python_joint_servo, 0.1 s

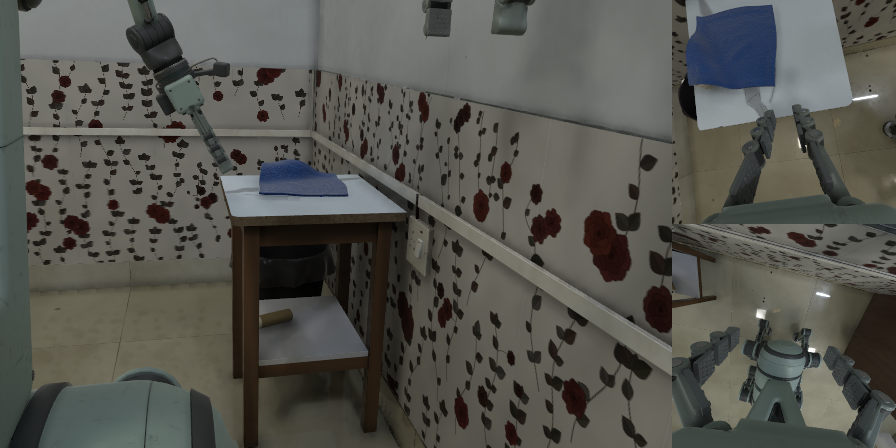R joints 114 13 -88 90 -67 97 -101, 479 54 777, 0 0 -100, 0 -100 0, 116. L joints -9 133 -69 103 47 29 63, 313 662 556, 47 3 -88, 3 -100 -2, 27. Torso joints 74. Camera 246 -413 761, 25 92 -29, 97 -25 5
right.servo_j([1.985, 0.222, -1.538, 1.564, -1.166, 1.693, -1.767])
right.gripper.move(0.116)
left.servo_j([-0.164, 2.329, -1.203, 1.805, 0.826, 0.503, 1.108])
left.gripper.move(0.027)
torso.move(0.074)

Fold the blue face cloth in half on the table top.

right.servo_j([1.986, 0.222, -1.536, 1.561, -1.165, 1.695, -1.769])
left.servo_j([-0.383, 2.367, -1.021, 1.692, 0.779, 0.567, 1.261])
torso.move(0.073)
